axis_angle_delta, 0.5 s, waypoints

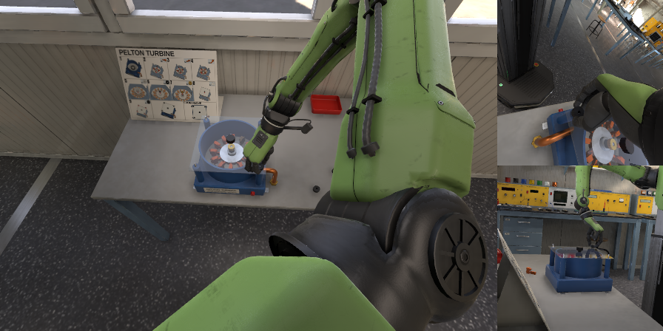R 373 -291 175, 5 -10 -99, -10 99 -10, 17, tips 14 29 124, 25 61 125, 6 61 126, -10 43 56. Base. Head -37 57. Camera 106 -42 743, 43 -33 -84, -61 -80 0

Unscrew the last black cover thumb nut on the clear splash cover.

position: 0.1 -0.1 0.0; rotation: -0.14 0.02 0.99 1.9; gripper: 2.1; thumb: 0.0 -0.3 0.1; index: 0.0 0.2 0.0; middle: -0.1 0.3 0.0; ring: 0.0 0.0 0.0
base: 0.0 0.0 0.0
